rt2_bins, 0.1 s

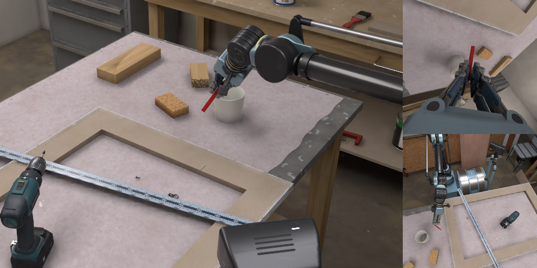R 413 734 199, 35 51 -79, -15 86 49, 10. Camera -874 -54 1044, 69 46 -55, 56 -83 1

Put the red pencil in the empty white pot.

0 143 134 132 117 118 129 255
